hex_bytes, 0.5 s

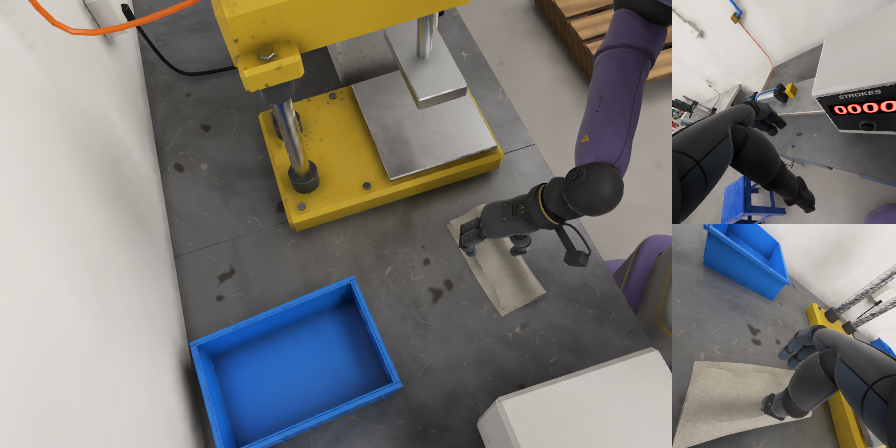R 164 810 360, 0 100 1, -98 0 17, 52, tips 17 7 106, 26 74 106, 7 74 106. L 462 618 56, 0 100 0, 48 0 88, 83, tips 17 11 104, 26 -92 107, 7 -92 107. Camera 868, -10 89 45, 99 11 0

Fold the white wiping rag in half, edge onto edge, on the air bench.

7EA7EF81F8238013D8532800800800800800800800800800800800800800800800000800800800800800800800800800
